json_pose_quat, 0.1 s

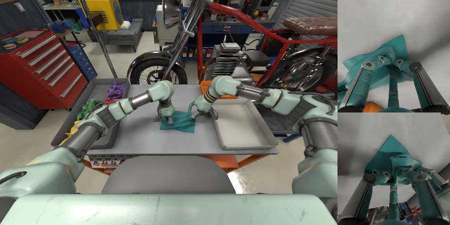R 487 -133 964, -1 41 -91, -1 91 41, 9, tips 0 -8 145, 12 9 146, -13 7 146. L 481 8 924, 0 -5 -100, 3 100 -5, 7, tips 0 6 147, 12 -7 147, -11 -8 147. Base. Head 0 52. Camera 102 -1 1489, 61 0 -79, 0 -100 0
{"right": {"position": [0.487, -0.133, 0.964], "rotation": [0.002, 0.006, -0.978, -0.208], "gripper": 0.009, "thumb": [0.000, -0.008, 0.145], "index": [0.012, 0.009, 0.146], "middle": [-0.013, 0.007, 0.146]}, "left": {"position": [0.481, 0.008, 0.924], "rotation": [0.001, -0.014, -1.000, 0.027], "gripper": 0.007, "thumb": [0.000, 0.006, 0.147], "index": [0.012, -0.007, 0.147], "middle": [-0.011, -0.008, 0.147]}, "base": [0.000, 0.000, 0.000], "head": [0.000, 0.907]}

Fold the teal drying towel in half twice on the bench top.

{"right": {"position": [0.486, -0.134, 0.963], "rotation": [0.002, 0.001, -0.978, -0.208], "gripper": 0.011, "thumb": [0.000, 0.011, 0.134], "index": [-0.013, -0.008, 0.127], "middle": [0.014, -0.008, 0.127]}, "left": {"position": [0.482, 0.008, 0.926], "gripper": 0.006, "thumb": [0.000, -0.010, 0.137], "index": [-0.010, 0.005, 0.133], "middle": [0.011, 0.006, 0.133]}, "head": [-0.001, 0.907]}
